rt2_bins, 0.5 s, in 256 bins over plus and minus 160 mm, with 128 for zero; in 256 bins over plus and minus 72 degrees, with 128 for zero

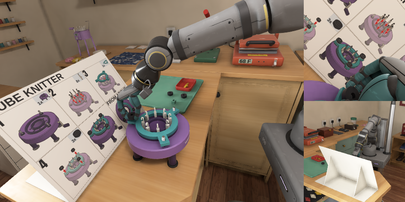R 598 52 121, -1 1 -100, 98 -20 -1, 18, tips 13 24 104, 18 54 105, 4 57 105. Base. Camera 419 448 425, 23 -82 -52, -97 -20 -11

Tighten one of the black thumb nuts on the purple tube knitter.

0 129 126 129 128 128 41 245 128 129 128 128 127 128 128 128 128 128 128 128
